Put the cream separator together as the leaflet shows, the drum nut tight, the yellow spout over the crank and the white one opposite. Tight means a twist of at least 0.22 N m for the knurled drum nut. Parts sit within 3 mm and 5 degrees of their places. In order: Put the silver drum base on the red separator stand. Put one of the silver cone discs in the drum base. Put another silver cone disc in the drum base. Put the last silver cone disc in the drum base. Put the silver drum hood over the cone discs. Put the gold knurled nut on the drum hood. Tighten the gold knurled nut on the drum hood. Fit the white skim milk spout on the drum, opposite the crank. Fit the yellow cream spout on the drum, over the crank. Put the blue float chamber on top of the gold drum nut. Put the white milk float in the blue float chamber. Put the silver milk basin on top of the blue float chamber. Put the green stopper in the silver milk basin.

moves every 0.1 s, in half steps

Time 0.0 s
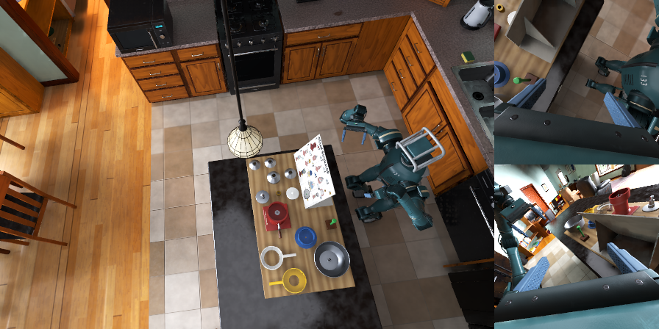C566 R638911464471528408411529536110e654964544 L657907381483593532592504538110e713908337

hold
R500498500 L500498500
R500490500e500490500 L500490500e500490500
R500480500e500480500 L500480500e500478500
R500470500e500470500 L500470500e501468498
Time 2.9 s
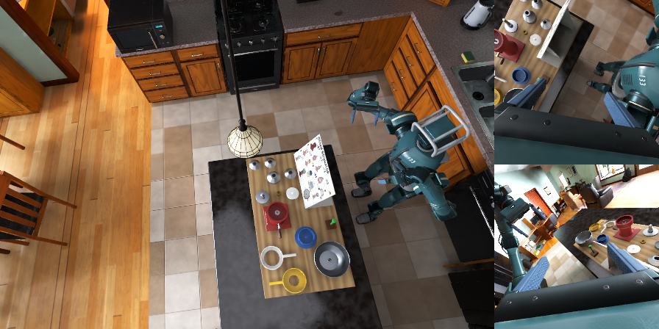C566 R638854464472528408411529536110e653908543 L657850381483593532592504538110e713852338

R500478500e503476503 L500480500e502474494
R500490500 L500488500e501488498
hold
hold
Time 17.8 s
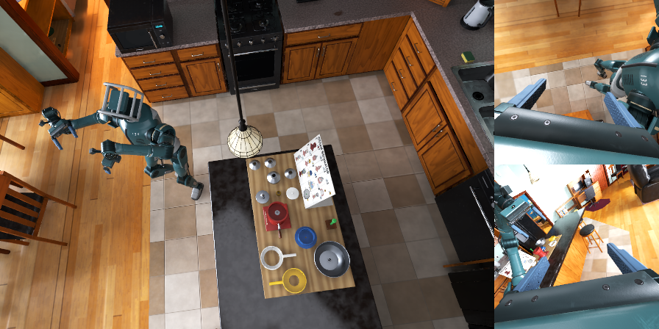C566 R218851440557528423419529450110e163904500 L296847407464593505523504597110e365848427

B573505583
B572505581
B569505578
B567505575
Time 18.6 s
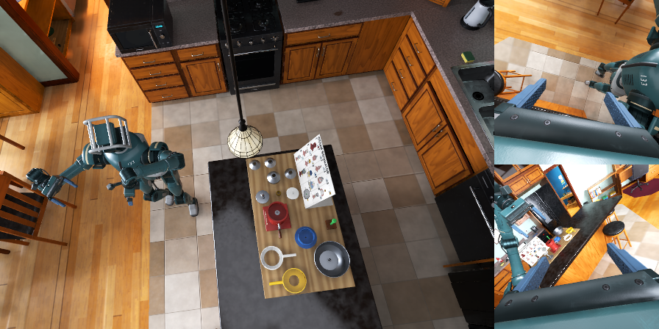C566 R243851362584528454447529420110e167904393 L327848364465593490480503598110e381848411

B545502552
B539502545
B534501539
B529501532
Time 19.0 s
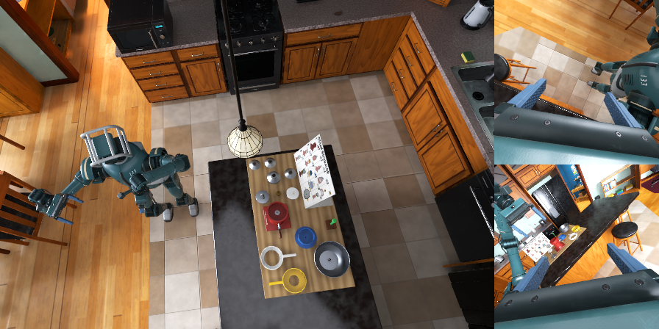C566 R257851341590528466458529414110e178904362 L341848355467593485467503594110e388848408

B523500525
B517500519
B510500512
B504500506
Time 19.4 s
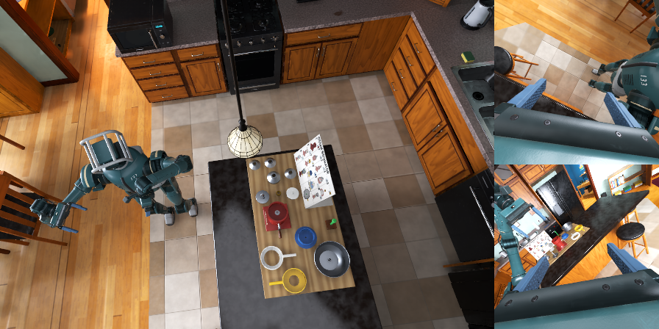C566 R264851332592528471463529412110e184904348 L347848351468593483462503592110e391848407

B502499505
B505498510
B509497518
B514496527
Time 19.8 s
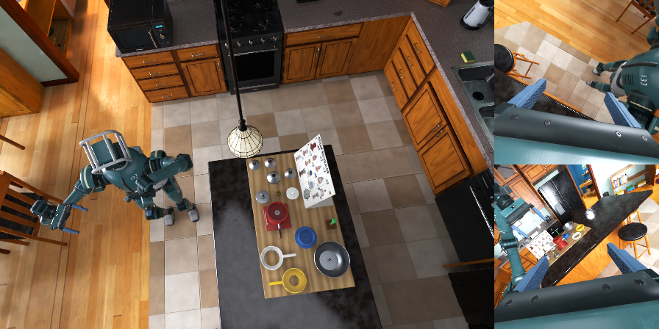C566 R267851331592528474466529410110e186904343 L348847351469593482459504591110e391848408

B517496535
B521495543
B524494550
B527492557
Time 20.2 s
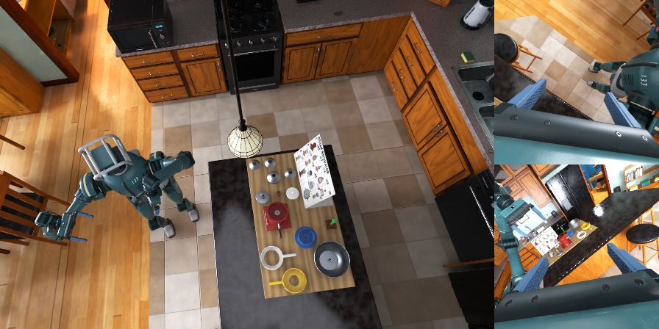C566 R279851321595528485477529407110e197904324 L358847351471593478448504586110e393848413

B529492561
B532492567
B535491572
B537491577
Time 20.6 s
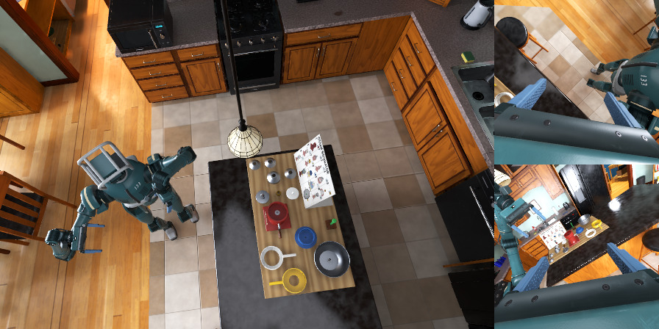C566 R300851308596528503495529404110e219904296 L371847353476593473433504574110e395848421

B539490581
B540491583
B541490586
B542490587
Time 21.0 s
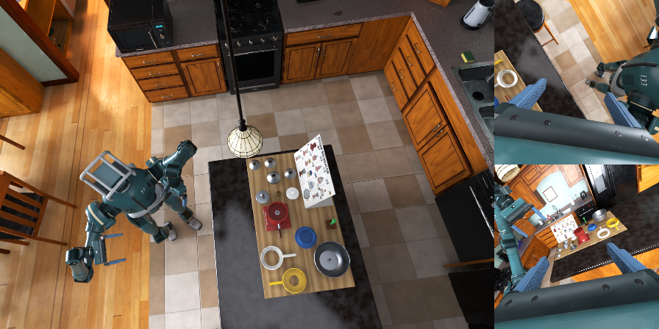C566 R329851299592528526518529406110e254904268 L388847360483593468417504556110e394848431

B542490587
B542490587
B542490586
B541490586
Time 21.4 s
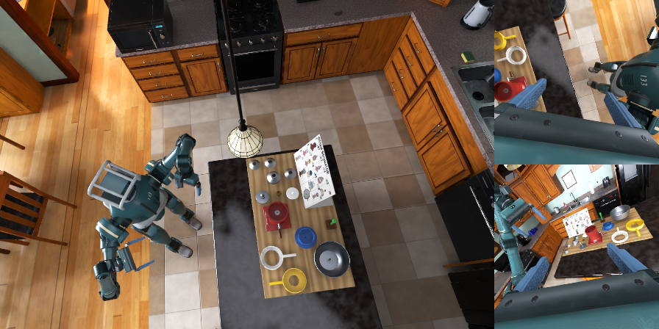C566 R358851297584528546538529412110e297904248 L402847369490593465407504537110e392848441

B539491581
B538491579
B536491575
B534491570
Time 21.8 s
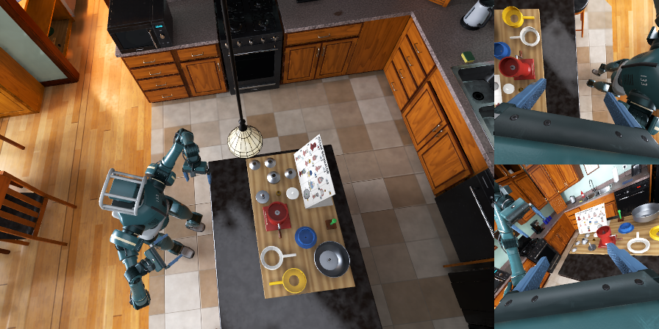C566 R391851302569528566560529425110e338904240 L415848383499593464401504511110e387848449

B532492566
B529493560
B525493554
B522494546
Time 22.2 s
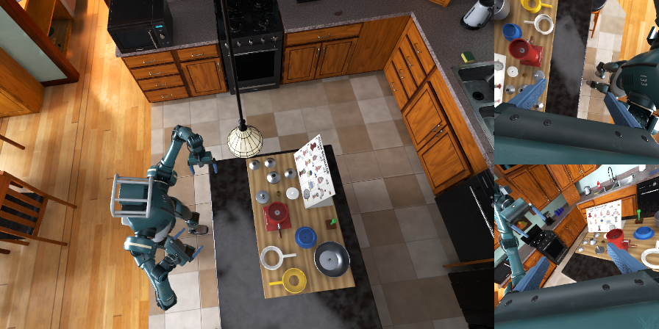C566 R411851310558528577571529436110e372904240 L421847394505593464400504495110e382848455

B519495539
B515496532
B511496524
B507497516
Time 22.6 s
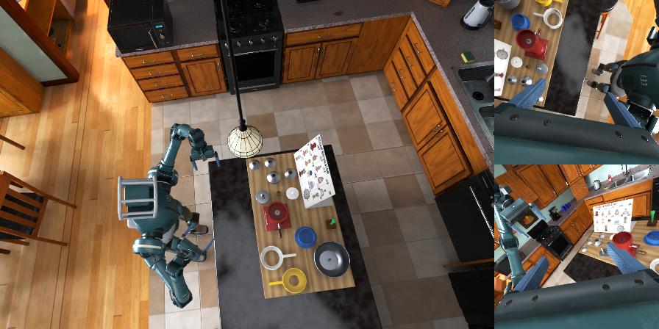C566 R423851317549528583578529444110e390904243 L424848402509593465401503484110e379848458

B504498508
hold
hold
hold
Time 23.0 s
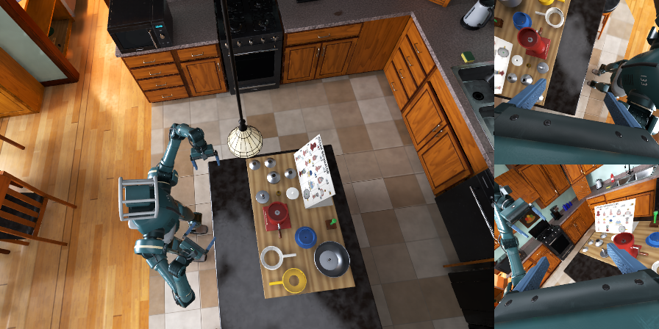C566 R425851318548528583579529445110e392904243 L424847402510593465402504482110e379848458

hold
L502504498
L505508497
L509512497498502502500
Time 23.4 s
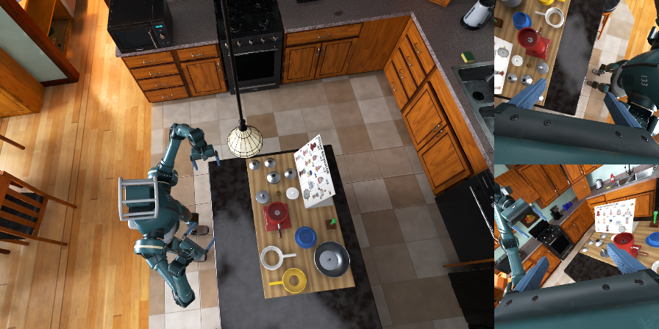C566 R425851318548528583579529445110e392904243 L425848402510593465402504482110e379849458

L511516496497502504500e517516505
L513522494495502503500e523522506
L516526493495502503500e525526506
L516528493495502505500e525528506
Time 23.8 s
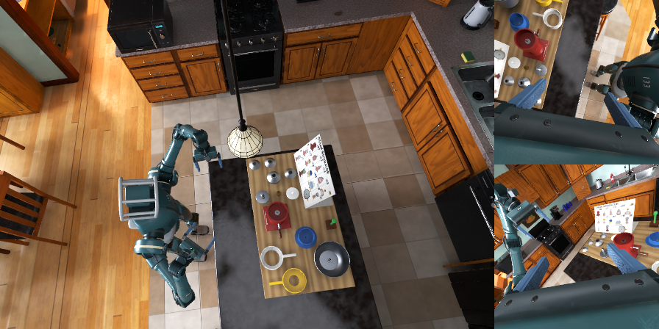C566 R425851318548528583579529445110e392904243 L427852401508593463401502484110e383853459

L518532491495502505500e529530507
L518538491493502505500e529536511
L520540491491502506500e530542513
L519542493489500506500e530546513
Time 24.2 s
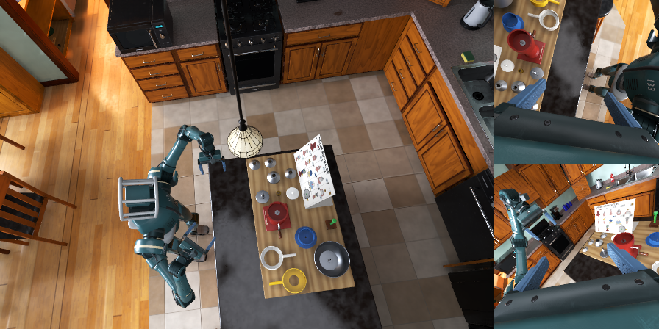C566 R425851318548528583579529445110e392904243 L431860399503591458401496485110e389860461

L522544492489500506500e528550513
L521548494489498504500e528556515
L521548496487498506500e528564515
L518550499485496505500e524566516
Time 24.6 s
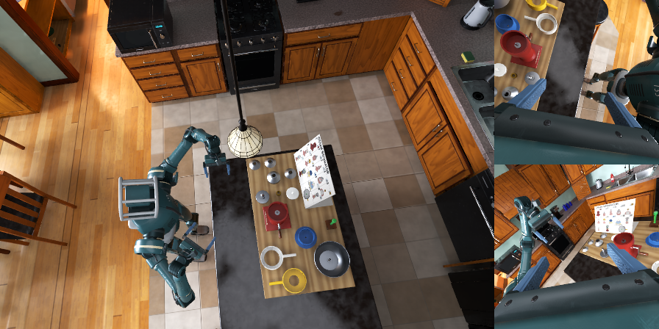C566 R425851318548528583579529445110e392904243 L435869398500587450402491485110e395871464

L520552502485494505500e517566517
L520552503485492503500e513570519
L517552507485490505500e509574520
L517552509485488505500e502576521
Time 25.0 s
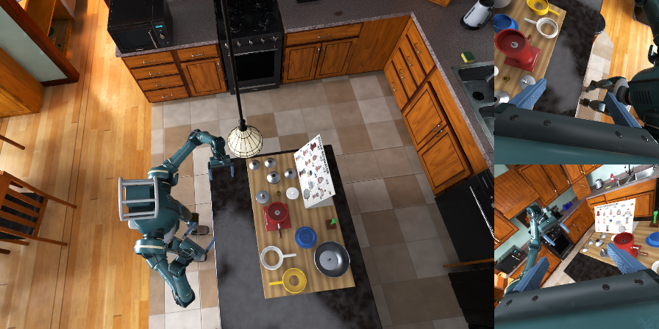C566 R425851318548528583579529445110e392904243 L439880399500581441403486481110e398886468

L518550515485486503500e497570520
L517550519485484503500e488574522
Re500500502 L514550523485480503500e484574522
L514550527485478503500e476574520
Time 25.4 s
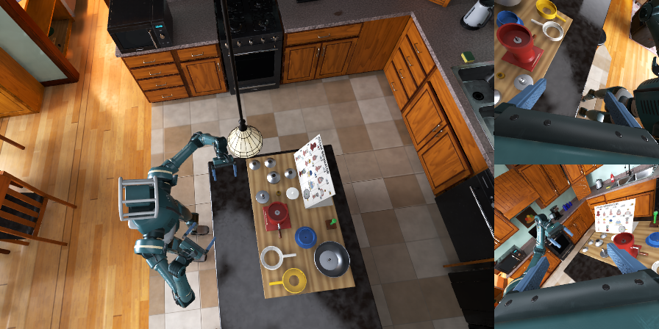C566 R425851318548528583579529445110e392904243 L443891402506574433406481471110e396901472

L513550531487478502500e472566521
L510546534490476500500e466558522
L508546536492474501500e462556522
L508544538492474501500e458556519
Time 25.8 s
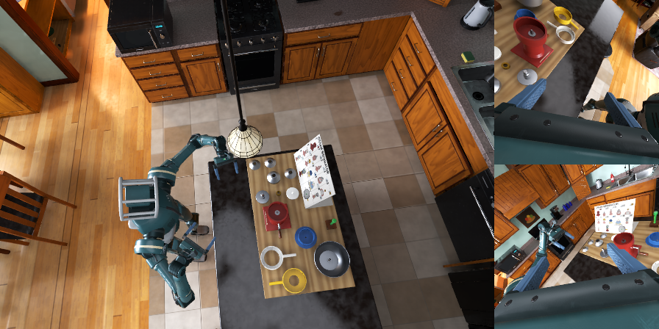C566 R425851318548528583579529445110e392904243 L445901409518569429413478457110e389915477

L505544541494474501500e456546519
L503542543498472500500e452540520
L500538545500472498500e450534520
L498534544500474498500e450528518
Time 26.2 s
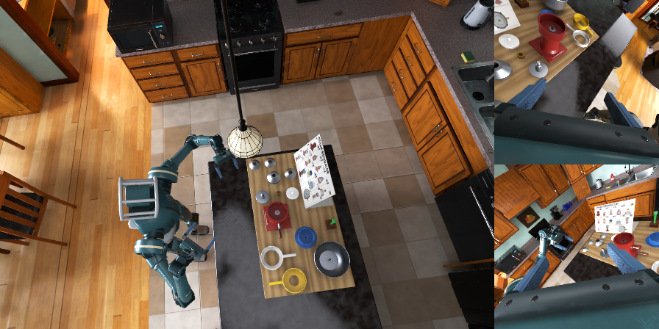C566 R425851318548528583579529445110e392904243 L445910418532567432423477441110e379924481

L496530544502474498500e451522516
L495528542504476499500e453516516
L493524537505478497500e455510514
L491522537507478497500e455506514
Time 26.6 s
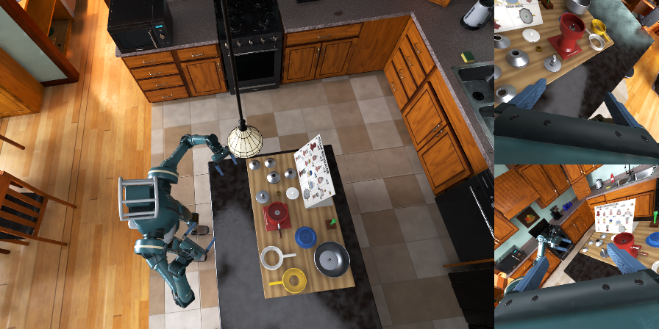C566 R425851318548528583579529445110e392904243 L444916427544567441434479428110e368927484

L492518535509480495500
L492516531509482495500
L493512527509484495500e466496510
L492510523509486495500e468488511
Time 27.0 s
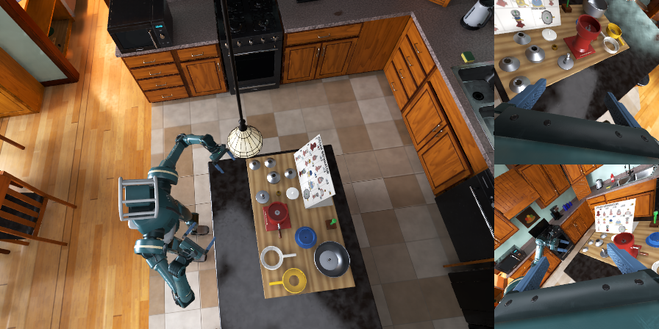C566 R425851318548528583579529445110e392904243 L443919434554569451444486418110e360928487

L490508521509488495500e468488511
L491506517509490495500e474490508
L493504515509492495500e479490506
L496504511507492497500e481490507
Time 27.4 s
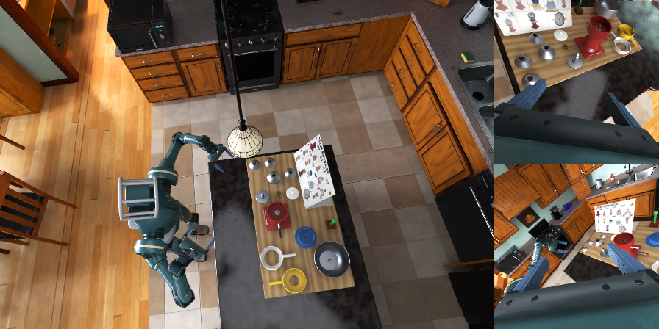C566 R425851318548528583579529445110e392904243 L441920437560570460450493414110e354926488

L494504509507492497500e483490505
L495502507507494497500e487490504
L497500506505496497500e491492503
L497500506504498499500
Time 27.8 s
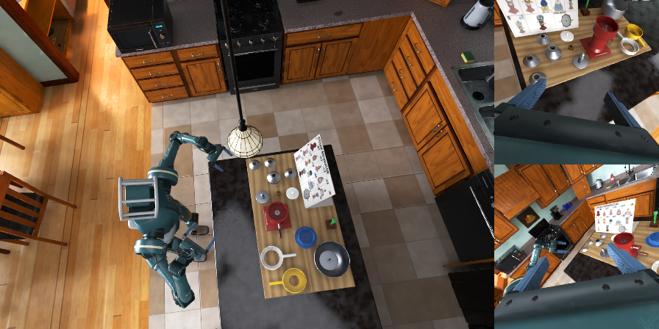C566 R425851318548528583579529445110e392904243 L440921439563570466454498411110e351924489

L497500504504498499500e493494503
Le493494503
hold
hold
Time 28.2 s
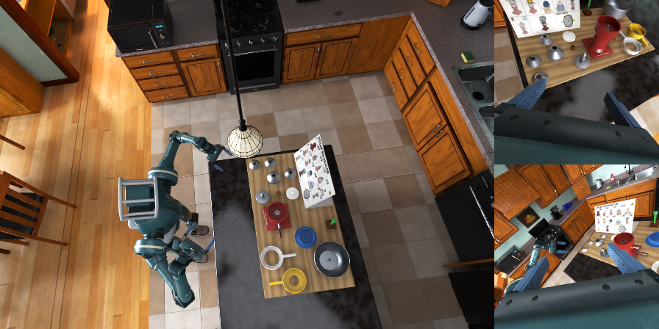C566 R425851318548528583579529445110e392904243 L440921439564570468455500411110e350923490

hold
B505497503
B514491508
B524483514
B534476519
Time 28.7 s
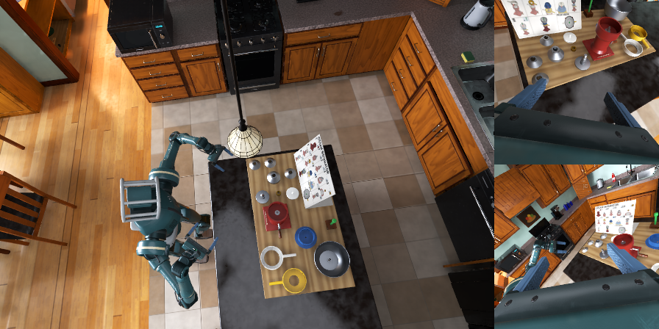C566 R428851318547528584579528446110e399904241 L441920439564570468456500410110e353923486

B541472523
B547469526
B550467528
B550467529
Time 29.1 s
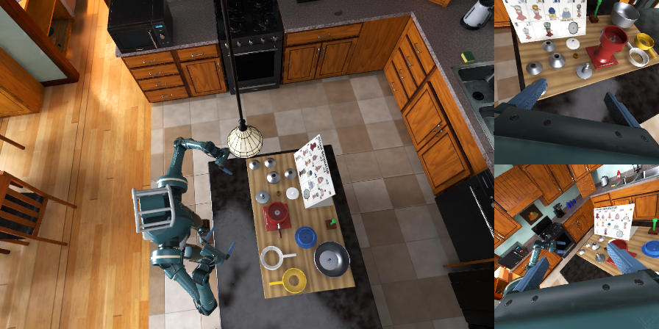C566 R451851311540528587583529453110e426904233 L455920433566570474463500407110e362923475

B546469527
L498500501 B541472524
B534477519
B525483514
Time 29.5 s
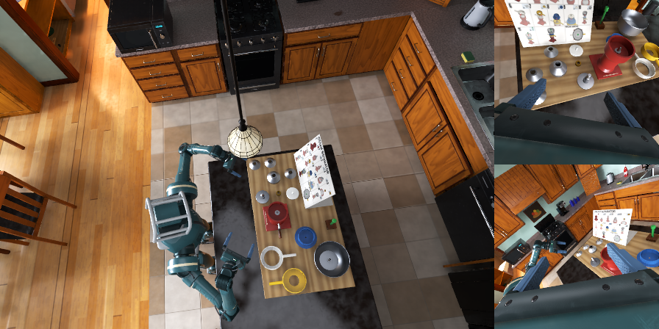C566 R472851307533528590586529459110e452904228 L467921429568570479470500405110e371923464

B514490509
hold
hold
hold
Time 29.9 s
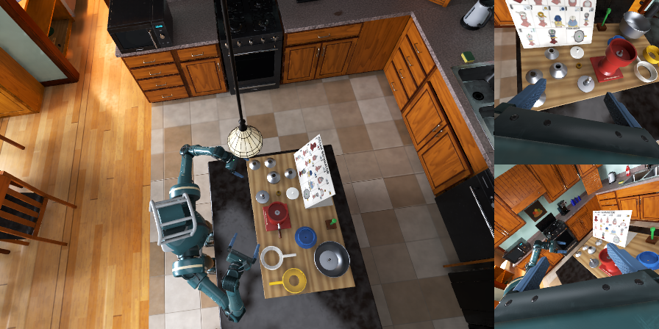C566 R477851307532528591587529460110e457904227 L469921429568570480471500404110e372923462

hold
hold
hold
hold
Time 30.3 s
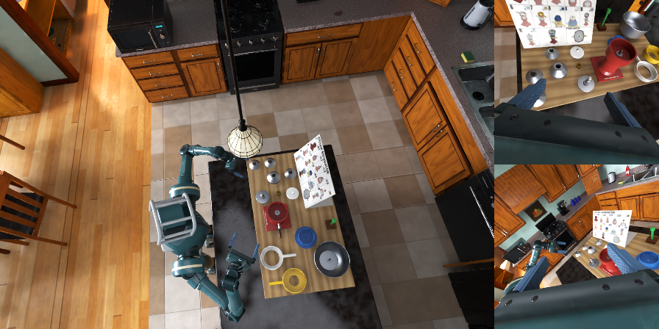C566 R476851307532528590587529460110e457904227 L469921429568570480471500404110e372923462

hold
hold
E498505
E493525
E485551
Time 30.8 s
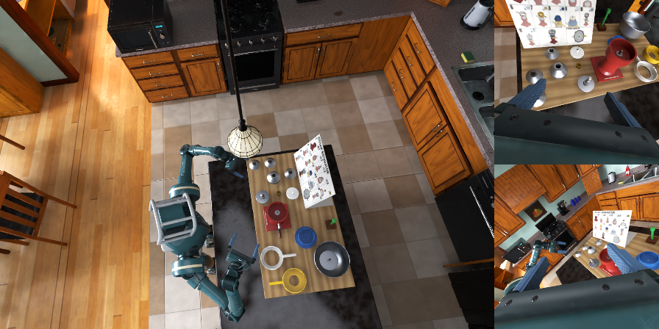C566 R476851307532528590587529460110e457904227 L469921429568570480471500404110e372923462

E481569
E482565
hold
hold
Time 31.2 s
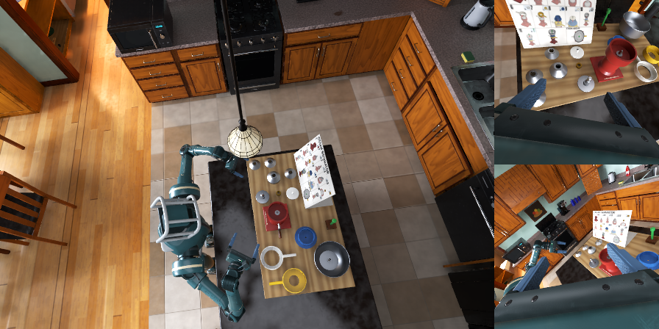C566 R476851307532528590587529460110e457904227 L469921429568570480471500404110e372923462

hold
hold
hold
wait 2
R507524483494504500494 L512520487500500500492
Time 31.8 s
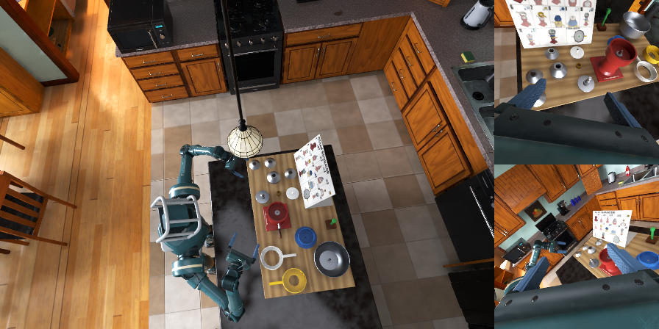C566 R476851307532528590587529460110e457904227 L469921429568570480471500404110e372923462

R513548468489510501486 L522542473500498500479
R515560461487512503500 L529550464
R515556463487510503500 L526546466500498500500
R514554464487510503500 L525544470500498500500
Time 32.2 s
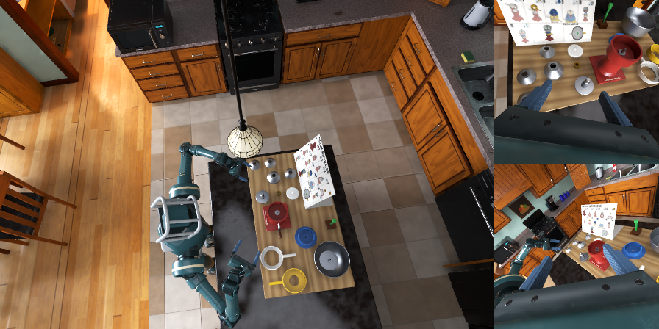C566 R479863299539537585583526451096e451909220 L475931422568571481473500404089e373918464

R514556464487510503491 L525548470500496500487e517474507
R515558461487512503500 L526550468e539532494
R516562459487512503500 L529550462500498500500
R519568455484514504492 L534558460499498502486
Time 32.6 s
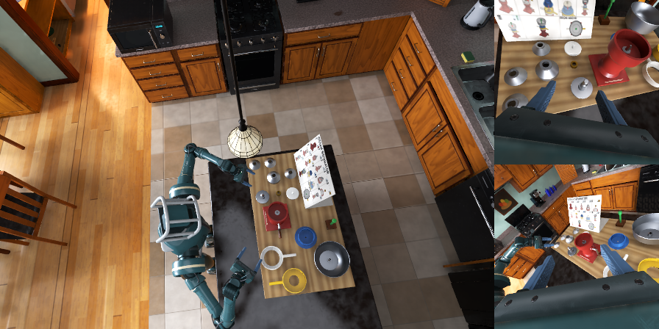C566 R483875291545545577578522442083e443914213 L481942416568571483475500403072e380921463

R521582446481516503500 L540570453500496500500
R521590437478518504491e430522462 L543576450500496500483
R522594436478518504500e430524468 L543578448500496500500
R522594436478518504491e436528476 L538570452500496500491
